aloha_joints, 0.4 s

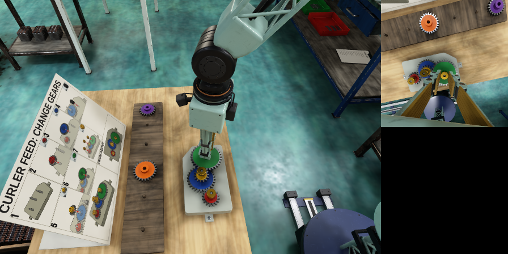R joints 18 40 108 -1 32 3, 736 -231 100, 0 -1 -100, -35 -94 0, 25. Torso joints 160. Base. Camera 808 171 719, -3 -62 -78, -100 6 -1
[0.313, 0.692, 1.880, -0.010, 0.563, 0.050, 0.14, 0.160, 0.000, 0.000, 0.000]

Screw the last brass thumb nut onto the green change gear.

[0.314, 0.696, 1.874, -0.007, 0.572, 0.708, 0.09, 0.160, 0.000, 0.000, 0.000]
